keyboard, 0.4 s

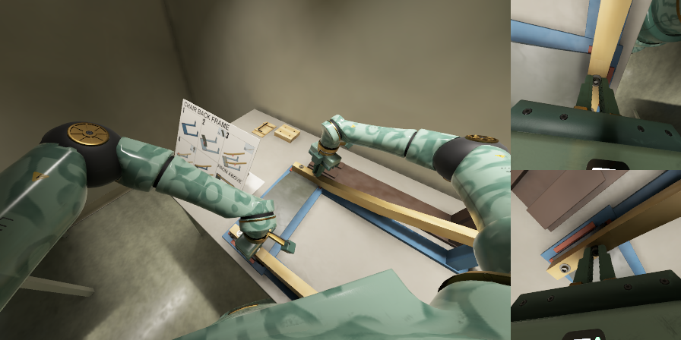R 254 534 456, 0 100 0, 47 0 -88, 11. L 2 540 164, 0 100 0, -67 -1 -74, 12. Base. Head -14 49. Camera 606, 0 75 66, 100 0 0

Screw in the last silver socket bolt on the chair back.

R> e46 x3 L> e37 x3
